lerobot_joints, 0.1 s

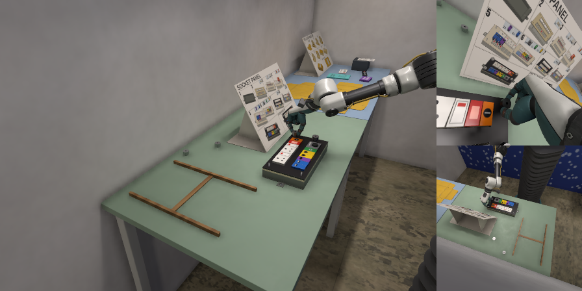R joints -12 53 70 23 -42 62, 316 -691 66, 0 0 -100, 53 -85 0, 10, tips 17 29 125, 17 63 125, 7 45 69, -10 42 62, -21 41 56. Torso joints 454. Base. Camera 667 354 599, -2 -87 -48, -100 5 -4
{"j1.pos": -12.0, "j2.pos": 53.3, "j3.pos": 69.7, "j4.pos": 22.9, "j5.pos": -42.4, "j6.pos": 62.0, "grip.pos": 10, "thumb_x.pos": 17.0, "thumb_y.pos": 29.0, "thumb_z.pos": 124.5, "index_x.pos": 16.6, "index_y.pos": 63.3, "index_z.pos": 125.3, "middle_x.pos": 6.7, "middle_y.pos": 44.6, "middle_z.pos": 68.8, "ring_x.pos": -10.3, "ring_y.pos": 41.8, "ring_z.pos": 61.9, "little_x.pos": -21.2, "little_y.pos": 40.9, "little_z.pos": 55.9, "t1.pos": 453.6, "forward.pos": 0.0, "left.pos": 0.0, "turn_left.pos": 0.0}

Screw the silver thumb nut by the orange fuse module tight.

{"j1.pos": -12.0, "j2.pos": 53.3, "j3.pos": 69.8, "j4.pos": 22.8, "j5.pos": -42.5, "j6.pos": 62.1, "grip.pos": 11, "thumb_x.pos": 18.0, "thumb_y.pos": 27.0, "thumb_z.pos": 124.5, "index_x.pos": 14.6, "index_y.pos": 65.3, "index_z.pos": 125.3, "middle_x.pos": 6.7, "middle_y.pos": 44.6, "middle_z.pos": 68.9, "ring_x.pos": -10.3, "ring_y.pos": 41.7, "ring_z.pos": 61.1, "little_x.pos": -20.9, "little_y.pos": 40.9, "little_z.pos": 56.0, "t1.pos": 453.6, "forward.pos": 0.0, "left.pos": 0.0, "turn_left.pos": 0.0}
